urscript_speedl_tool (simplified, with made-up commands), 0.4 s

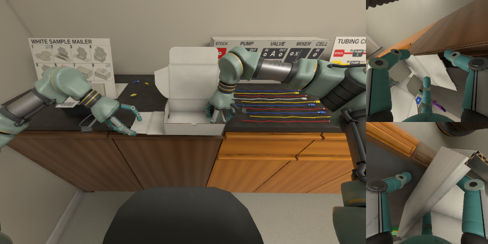R 143 363 396, -6 100 0, -100 -6 -1, 69, tips 0 -42 147, 38 20 147, -37 22 147. L -205 353 344, 58 82 0, -82 58 1, 73, tips 0 45 146, 38 -22 147, -38 -22 146. Base. Head 0 43. Camera 380, 0 68 73, 100 0 0

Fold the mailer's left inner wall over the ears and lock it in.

right: speedl(in_tool([0.000, 0.000, 0.000, 0.00, 0.00, 0.00]), a=5)
right: rq_move(115)
right: set_thumb([0.000, 0.000, 0.000])
right: set_index([-0.004, 0.003, -0.002])
right: set_middle([0.002, -0.002, -0.002])
left: speedl(in_tool([0.001, -0.045, 0.049, 0.00, 0.00, 0.00]), a=5)
left: rq_move(123)
left: set_thumb([0.000, 0.000, 0.000])
left: set_index([0.000, 0.000, 0.000])
left: set_middle([0.000, 0.000, 0.000])
set_base([0.000, 0.000, 0.000])
set_head([0.00, 0.00])
